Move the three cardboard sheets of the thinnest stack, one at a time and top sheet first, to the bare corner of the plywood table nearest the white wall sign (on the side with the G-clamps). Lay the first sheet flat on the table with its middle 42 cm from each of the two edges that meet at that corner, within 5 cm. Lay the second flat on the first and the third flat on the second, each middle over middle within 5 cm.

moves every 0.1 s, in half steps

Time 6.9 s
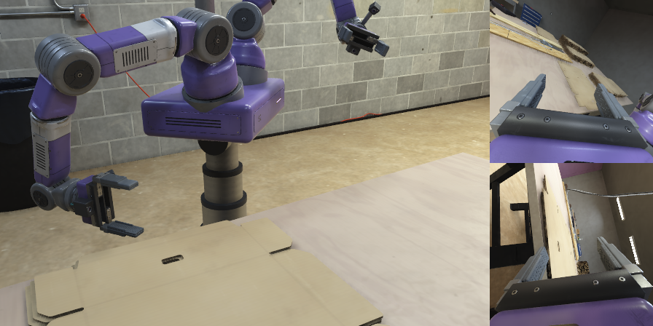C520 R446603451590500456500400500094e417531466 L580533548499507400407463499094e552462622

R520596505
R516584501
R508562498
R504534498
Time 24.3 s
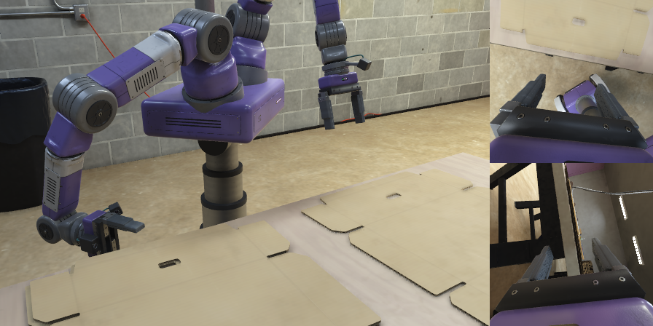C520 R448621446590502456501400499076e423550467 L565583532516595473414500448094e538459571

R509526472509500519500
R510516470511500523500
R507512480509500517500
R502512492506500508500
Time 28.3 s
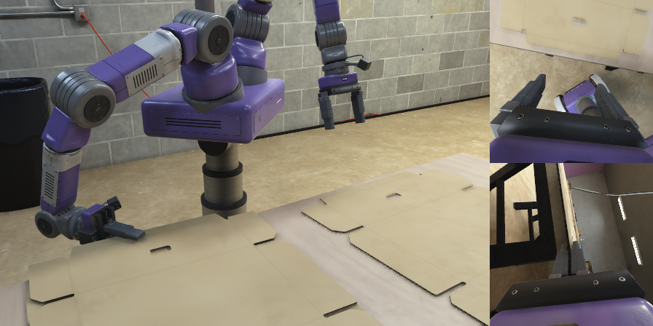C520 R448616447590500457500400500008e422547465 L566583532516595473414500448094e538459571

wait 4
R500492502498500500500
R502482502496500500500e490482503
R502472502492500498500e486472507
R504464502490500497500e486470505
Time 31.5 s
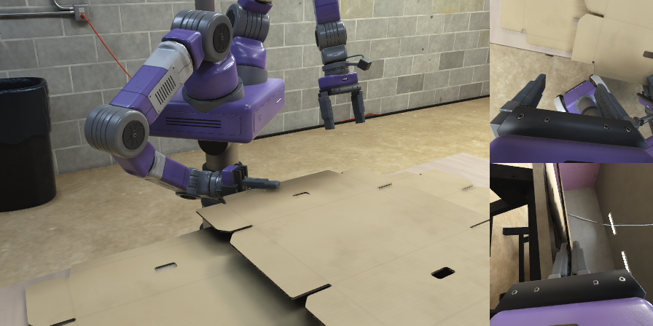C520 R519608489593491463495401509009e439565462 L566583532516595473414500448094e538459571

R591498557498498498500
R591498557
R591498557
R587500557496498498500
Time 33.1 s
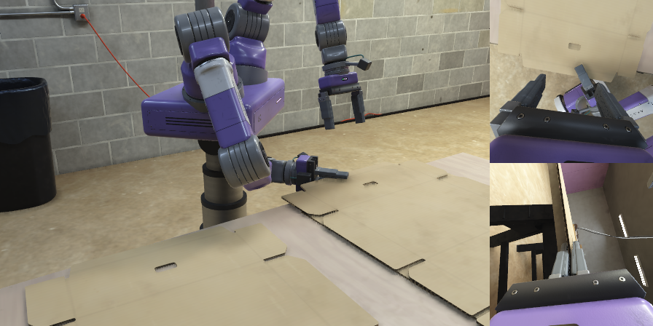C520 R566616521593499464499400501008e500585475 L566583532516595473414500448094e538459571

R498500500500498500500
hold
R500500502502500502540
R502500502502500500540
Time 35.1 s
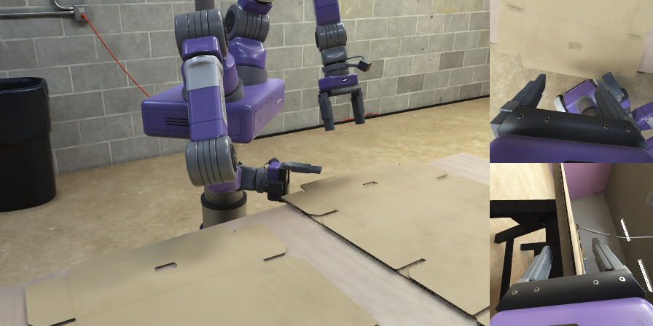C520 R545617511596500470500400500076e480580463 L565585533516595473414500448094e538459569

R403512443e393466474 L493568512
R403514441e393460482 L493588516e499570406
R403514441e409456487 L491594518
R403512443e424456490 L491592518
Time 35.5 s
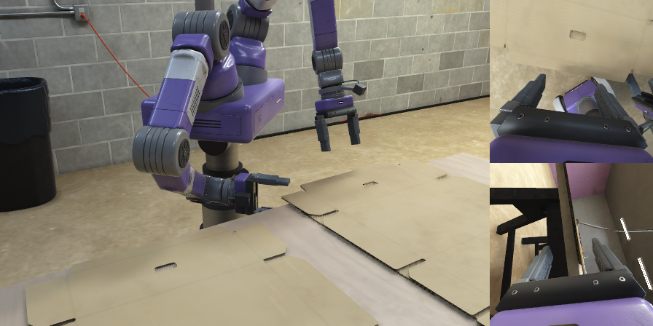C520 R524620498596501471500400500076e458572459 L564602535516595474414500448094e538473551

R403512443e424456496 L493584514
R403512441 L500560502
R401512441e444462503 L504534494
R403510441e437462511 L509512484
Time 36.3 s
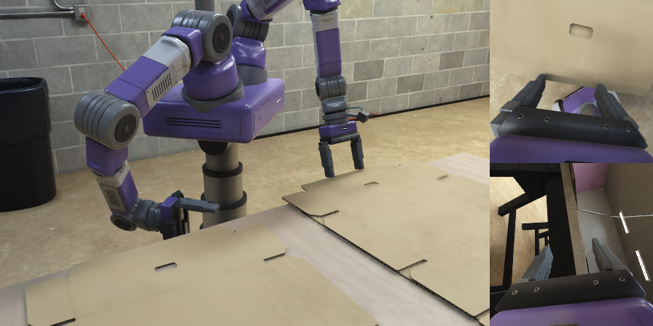C520 R482624472594500467500400500076e433556460 L568616530517595473414500449094e541487543

R407500435500510500500e455478524 L529500451496500498500
R407500435500512500500e452484531 L531500452
R407500437500512500500 L531500452496500498500
R409500441500510500500 L529500453
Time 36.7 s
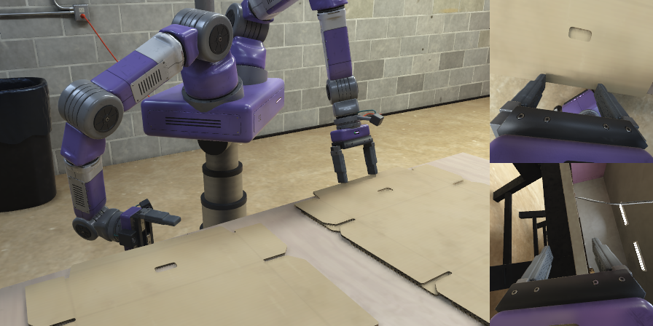C520 R464624460592500461500400500076e425552466 L573616520518594471414500448094e544488544

R413500447 L524500457
R428500458498504500500 L520500465498500498500
R447500471 L515500477
R471502484500502500500 L505494490
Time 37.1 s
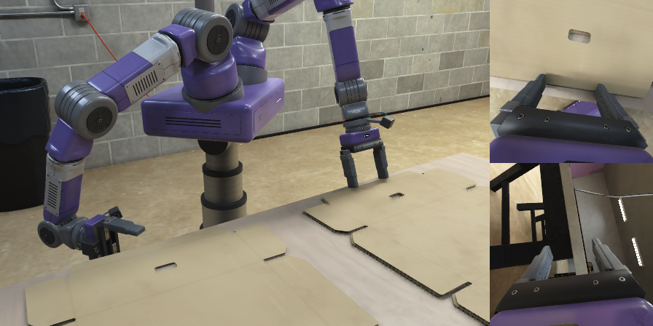C520 R446624449591500458500400500076e421554471 L578615512519593470414501449094e547490545

R490500493 L498484506
R500500498 L487464523500500500500
L476444539502500502500
L469430548
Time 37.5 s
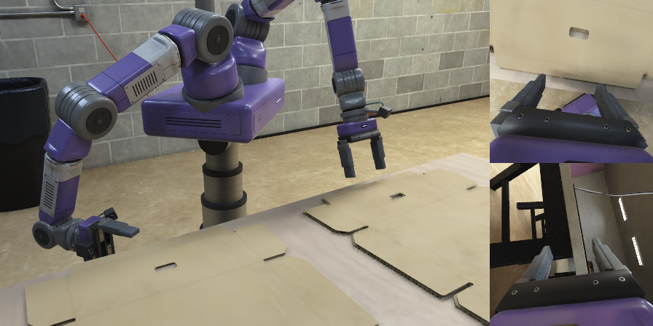C520 R445624448591500457500400500076e420554471 L576608516518594470414500449094e545482549

L469422554504500502500
L467420554504500502500
L467420552504500502500
L471432547504500502500
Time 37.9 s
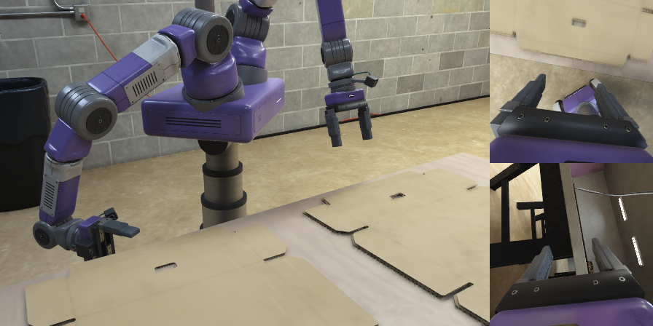C520 R445624448590500457500400500076e420555471 L569591527517594472414500449094e539465561

L478448535504500502500
L487470521
hold
hold
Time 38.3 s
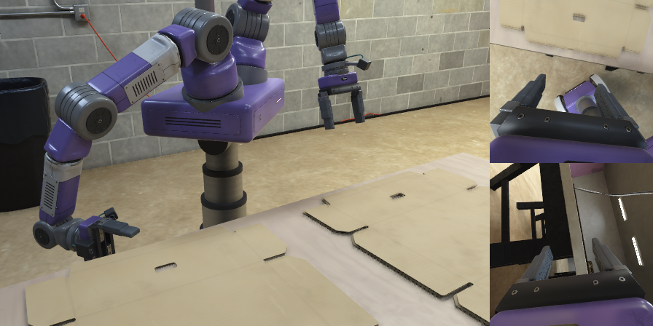C520 R445624448590500457500400500076e420555471 L565583533516595473414500449094e537458570

hold
R505502486504500508500
R510504470507500516500
R514508457511500523500
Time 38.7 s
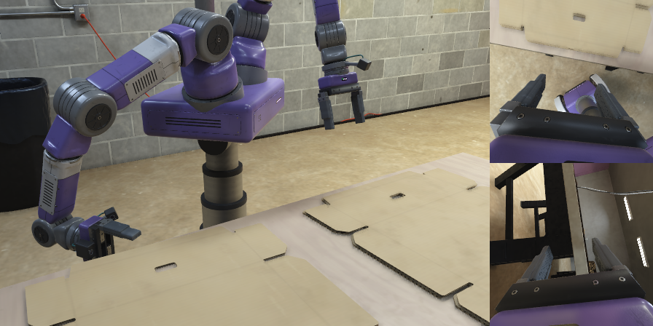C520 R446624445590506458506400498076e421551468 L565583533516595473414500449094e538458570

R516510455513500525500
R512512469509500519500
R505512486
R500508498502500502500
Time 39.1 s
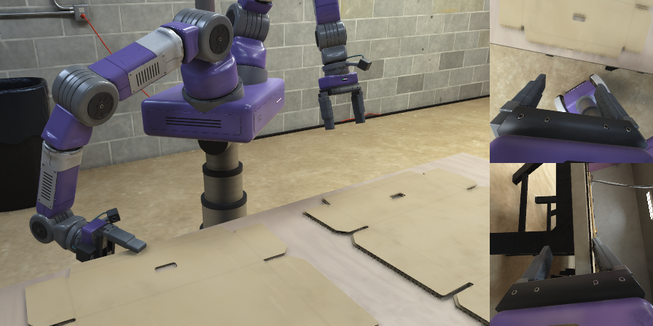C520 R448626439589520458518402492077e425545463 L566584532516595473414500449094e538458570

hold
hold
R498506504
R493506512
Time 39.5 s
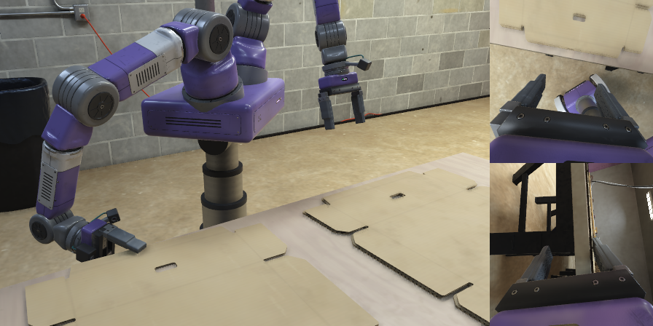C520 R448626439589520458518402492078e425545463 L566584533516595473414500449094e538458570

R487506523
R482506533
R482504539
R482504539
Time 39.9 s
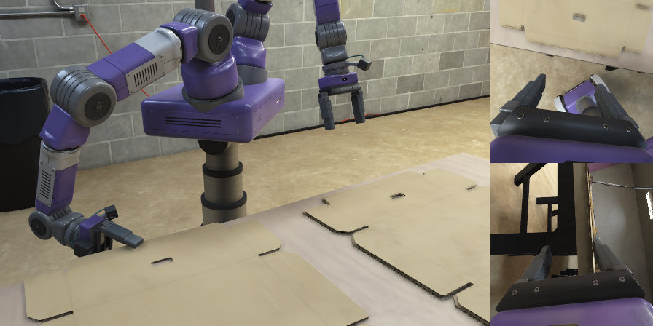C520 R445626444589520458518402491078e422546465 L566584532516595473414500449094e538459570

R480504539
R480504539
R482502535
R487498527500500500500
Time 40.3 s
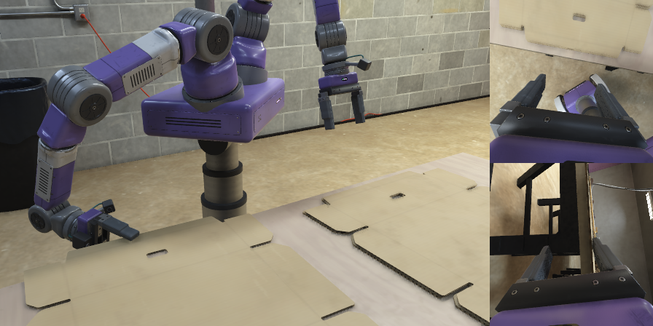C520 R441626452589520458518402491077e420546468 L566584532516595473414500449094e538458570

R495488510498500496500
R506478492495500490500
R517470477491500483500e508504492
R522468469491500479500
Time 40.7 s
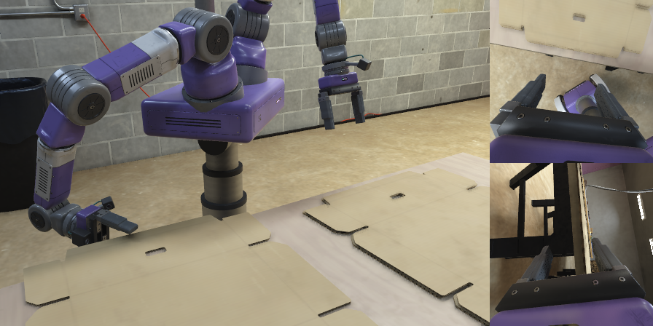C520 R442622451590513457511401495076e419546468 L566583532516595473414500449094e538459570

R520470471491498481500
R513476479493500484500
R509486488495500490500
hold
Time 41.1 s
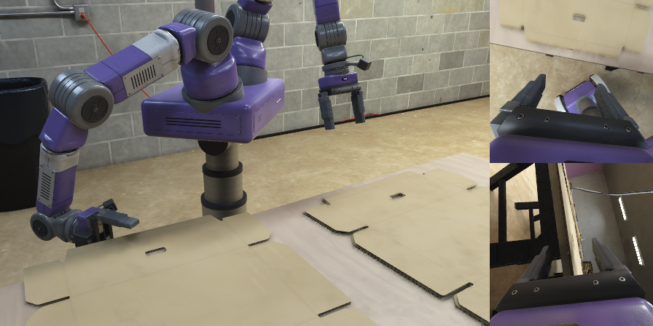C520 R446617446591500458500400500076e421548467 L566583532516595473414500449094e538459571

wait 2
R500500500500500500460
R500500500500500500460
R500500500500500500460
hold
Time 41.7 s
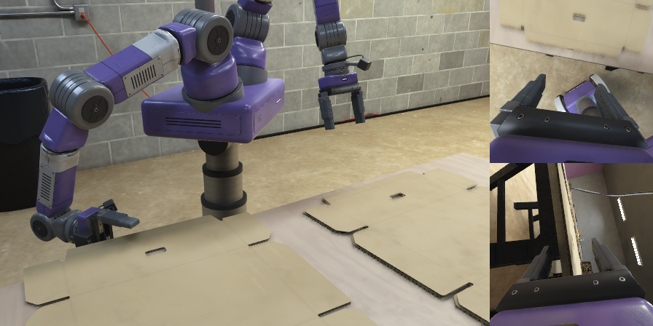C520 R446617446591500458500400500068e421548467 L566584532516595473414500449094e538459571

R500500500500500500460
R500500500500500500460
R500500500500500500461
hold
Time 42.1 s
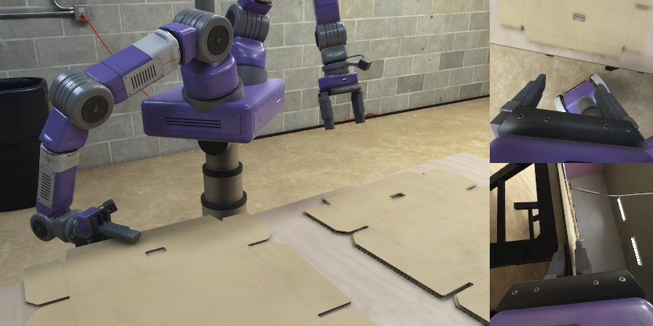C520 R446617446591500458500400500011e421548467 L566584532516595473414500449094e538459571

hold
hold
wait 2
R500490500
R502480500498500500500
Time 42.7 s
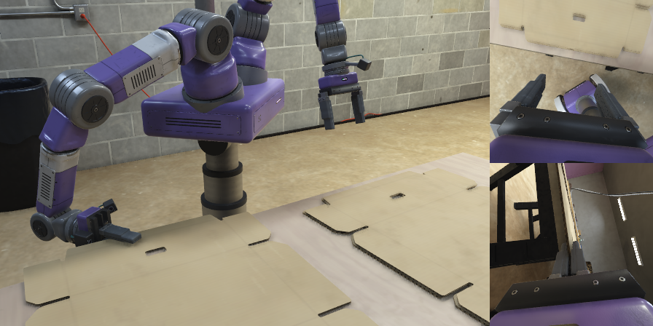C520 R446617446591500458500400500008e421547467 L566584532516595473414500449094e538459571

R502468502494500498500
R504460502490500497500
R504462502488500495500
R502472502490500495500
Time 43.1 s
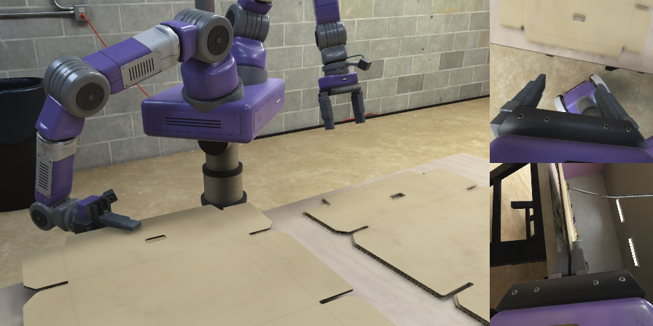C520 R447609446590498457500400504008e420541465 L566583532516595473414500449094e538459571

R500486500
R500494500
hold
R500498500494500498500
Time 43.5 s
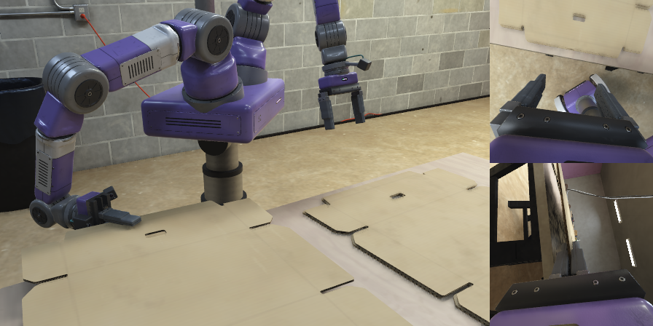C520 R447608446590498457499400505008e420539465 L566584532516595473414500449094e538459571

hold
hold
R519498511
R541498522498498496500
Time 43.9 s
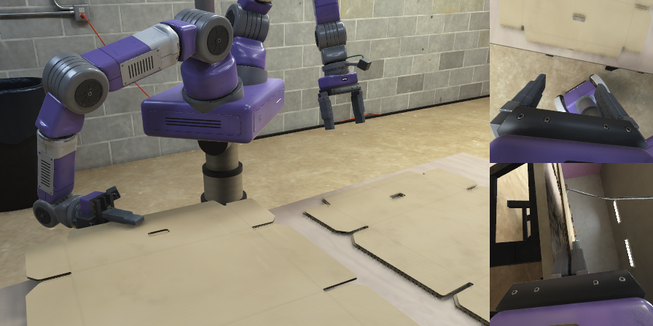C520 R448608447590497457499400506008e420539465 L566583532516595473414500449094e538459571

R568500536
R586500547496496498500
R595498553496496498500
R595498555e525506479
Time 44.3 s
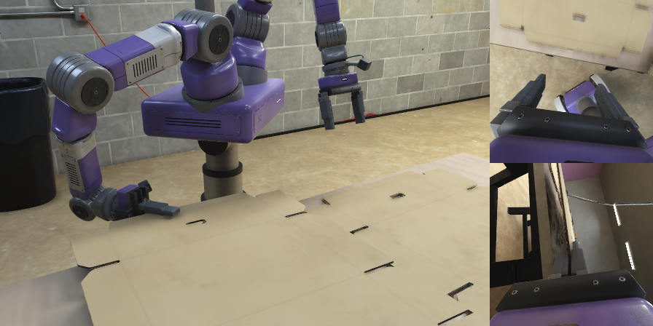C520 R467608458591497459499400505008e424538461 L566584532516595473414500449094e538459571

R597500555498496496500
R597502557498494496500
R595500555
R595498555498496498500
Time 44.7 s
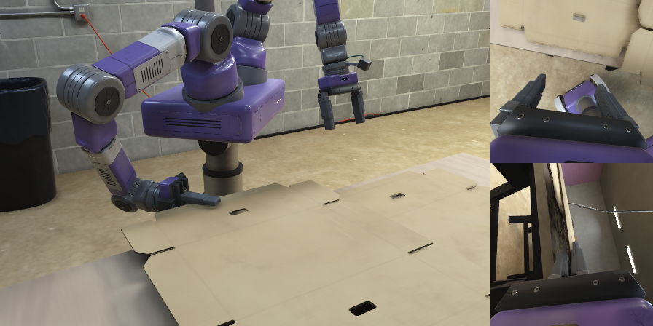C520 R488608470592496461498400505008e429543458 L566584532516595473414500449094e538459571

R595498555
R595500555
R595500555496496496500
R595498557e538556500
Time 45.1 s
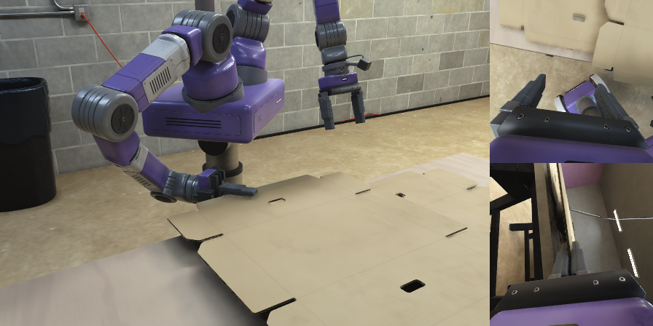C520 R508608482593496463497400505008e434553458 L566583532516595473414500449094e538459571

R593498557
R593498557
R593498557
R591498557
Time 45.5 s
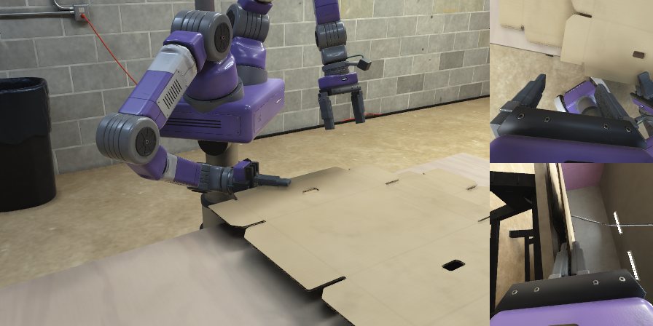C520 R529608494593496463497400505008e443567461 L566584532516595473414500449094e538459571

R591498557
R591498557
R589500559
R583500557
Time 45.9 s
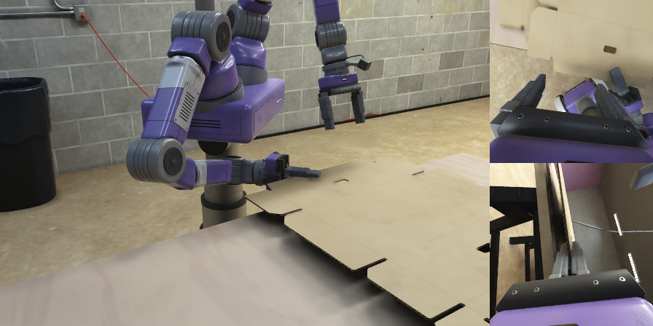C520 R546608505593496463497400505008e454581469 L566584532516595473414500449094e538459571

R567500550
R554500543e561532521
R550502539498498500500e610514494
R550506537500498500500e657494480
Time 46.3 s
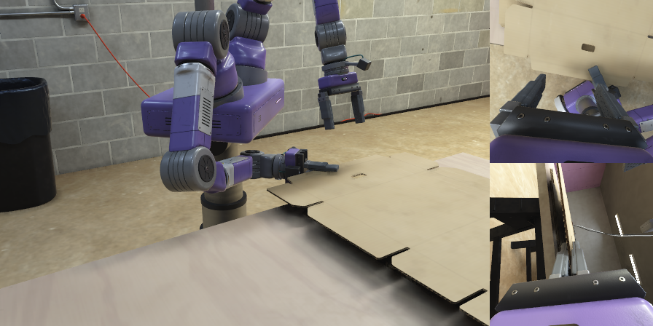C520 R560609516593497463498400504008e470589474 L565583532516595473414500449094e538459571

R548514535500496500500e667482489
R535522524502498500500e626480501
R519524513502498500500e578486506
R508520504e542490504
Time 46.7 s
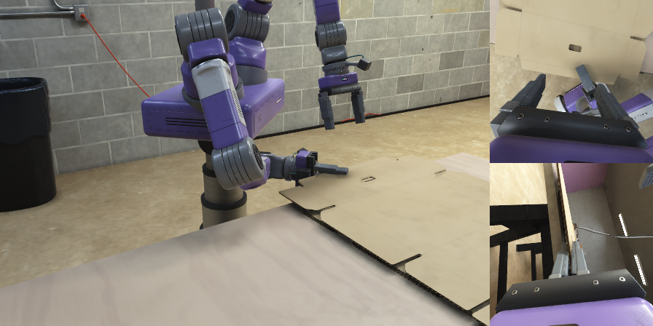C520 R566614521593499463500400501008e497586474 L566584532516595473414500449094e538459571

R502516502e524494501
Re512496501
R500502502500498500500
hold
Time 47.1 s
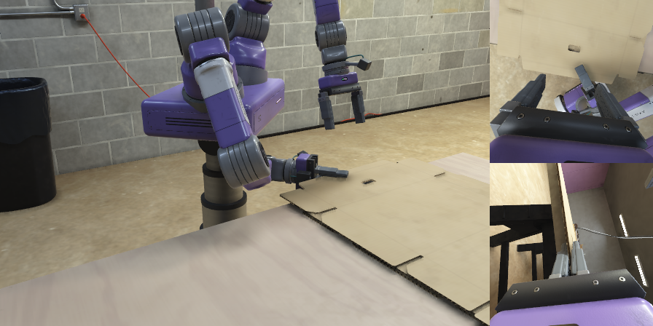C520 R566615521593499463500400501008e500585475 L566583532516595473414500449094e538459571

hold
R500500500502500500528
hold
hold
hold
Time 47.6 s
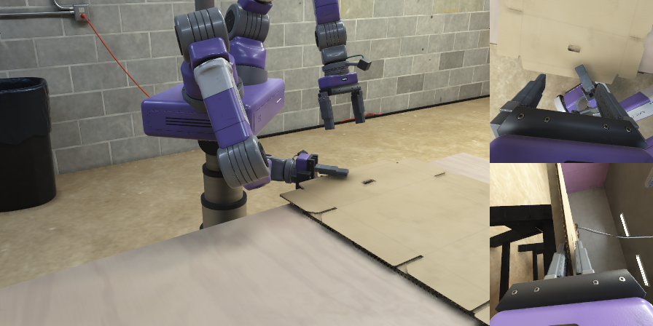C520 R566615521593500463500400500018e500585474 L566584532516595473414500449094e538459571

hold
hold
R492500498500498500500
R478500493500496500500
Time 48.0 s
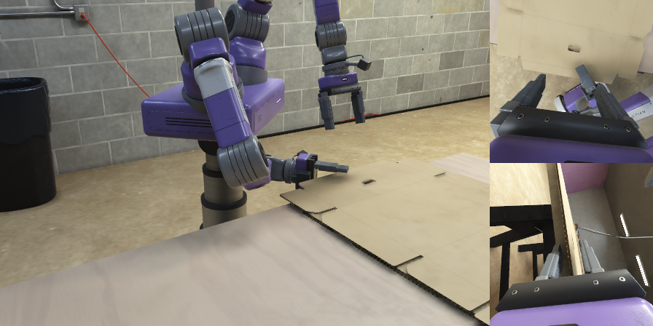C520 R566615520593500464500400500036e499585474 L566584532516595473414500449094e538459571

R459500486500494500500
R441500477500492500500
R428500470500492500500e440484461
R418498466e400488463 L498504500
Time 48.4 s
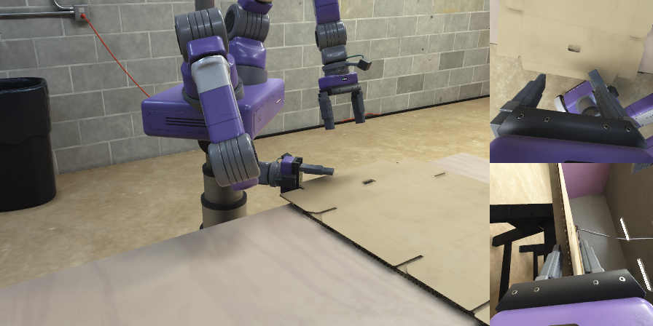C520 R554615516595500469500400500036e492582467 L566584532516595473414500449094e538459571

R412496461500498500500e380484467 L496524506
R410496459e385474472 L491554514
R418496462e403472477 L489580517e495558414
R434496468e429474484 L489592519e499578410
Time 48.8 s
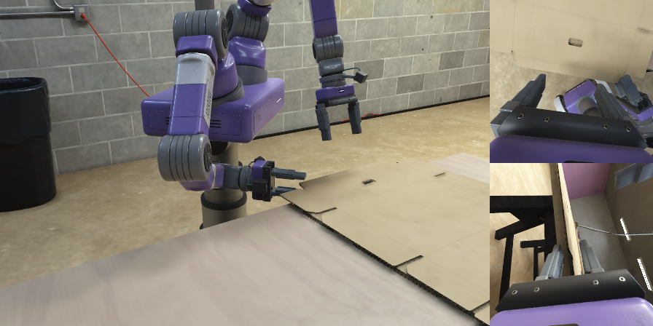C520 R535614508595500470500400500036e469577461 L564594535516595473414500449094e537466558

R457498480e452480491 L489592521e501586414
R480498491e476490499 L491586520e502586426
R496500498 L493568512e505574448
L500544502e506546472
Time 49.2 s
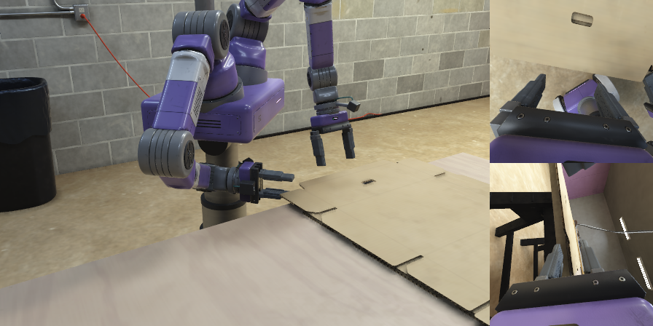C520 R529614505595500470500400500036e462574460 L562612538516595474414500449094e538484543

L507520488e505520490
L511506481e504506500
L518500471
L524500461498500500500
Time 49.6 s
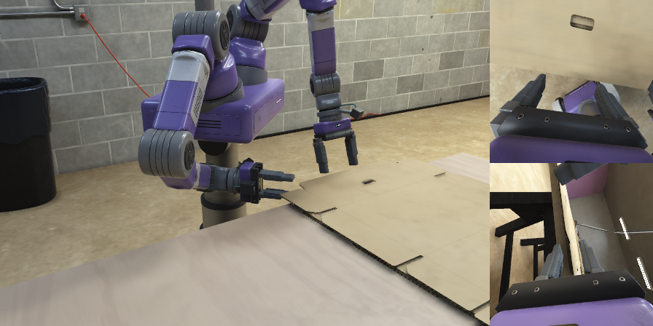C520 R530614505595500470500400500036e462574460 L564615535516595473414500449094e539486542

L526500455
L529498453498500498500
L529500451496500498500
L529502451496500498500
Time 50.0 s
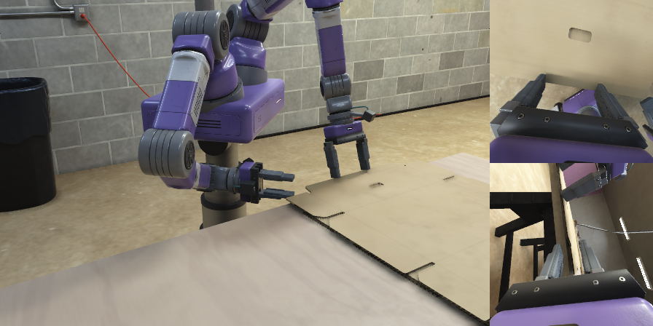C520 R530614505595500470500400500036e462574460 L570614524517594471414500449094e542487544

L529502453
L528500455498500498500
L526500457
L520502465498500498500
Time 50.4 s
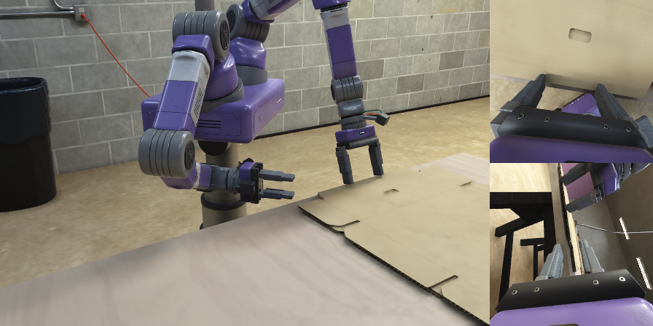C520 R530614505595500470500400500036e462574460 L576614516518594470414500449094e546488546

L515500477
L509496486
L500486500
L491468516
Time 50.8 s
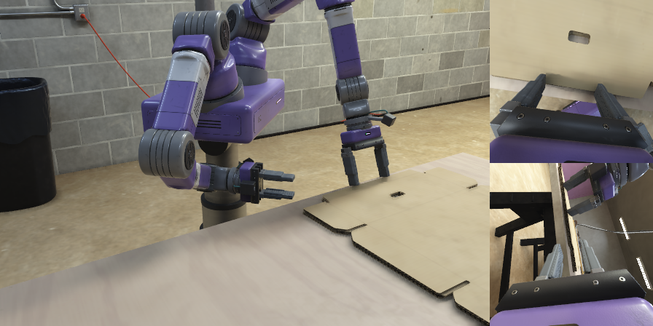C520 R530614505595500470500400500036e462574460 L578613512518593469414500449094e547488547

L485444525500500500500
L485422527
L485410525502500502500
L485406525
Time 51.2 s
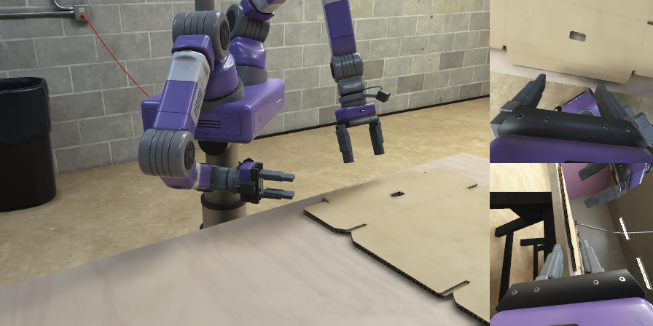C520 R530614505595500470500400500036e462574460 L575598517518594470414500449094e544474556

L487414523
L489430519502500500500
L493454514
L498480506
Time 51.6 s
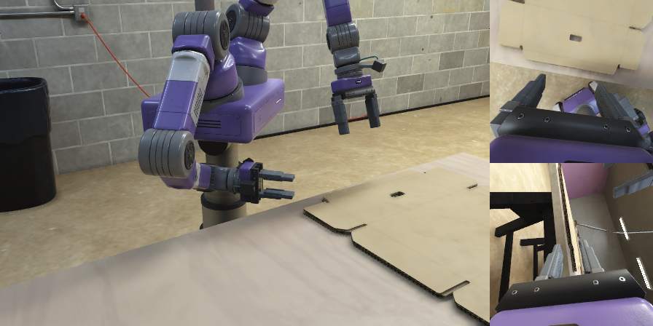C520 R530614505595500470500400500036e462574460 L573583521518594470414500449094e543462570

hold
L500500498
hold
hold
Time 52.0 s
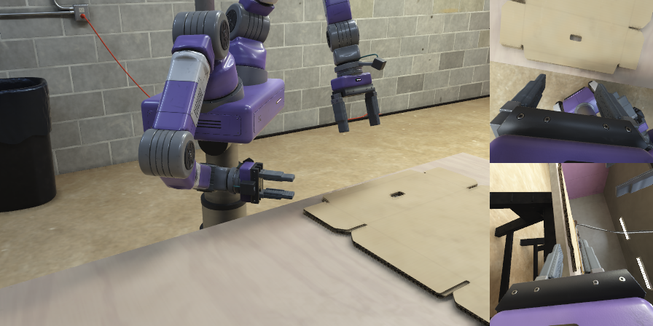C520 R530614505595500470500400500036e462574460 L572582521518594471414500449094e543462571

hold
L500500500
hold
hold
